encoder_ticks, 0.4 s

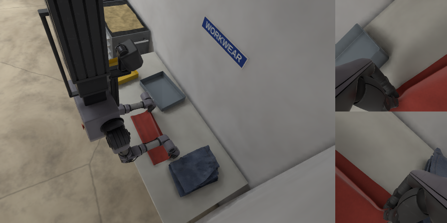R joints 4 -6 82 -8 -64 0, 453 -237 844, -26 -4 -97, 97 0 -26, 0, tips 14 38 125, 21 49 125, 5 48 126, -11 47 122, -28 48 109. L joints 10 -8 74 -10 -62 2, 489 216 845, -26 3 -97, -97 0 26, 0, tips 14 -40 125, 21 -50 126, 5 -48 126, -11 -47 122, -28 -48 109. Torso joints 626. Base. Camera -110 -696 2415, 39 43 -81, 86 -48 16
2095,1985,2979,1961,1319,2052,0,14,38,125,21,49,125,5,48,126,-11,47,122,-28,48,109,2166,1961,2887,1934,1339,2068,0,14,-40,125,21,-50,126,5,-48,126,-11,-47,122,-28,-48,109,626,0,0,2048

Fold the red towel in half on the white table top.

2096,1984,2978,1960,1319,2052,0,17,63,114,20,35,119,5,41,122,-11,48,122,-28,48,109,2166,1961,2888,1934,1339,2068,0,18,-64,114,20,-36,120,5,-41,122,-11,-47,122,-28,-48,109,626,0,0,2048
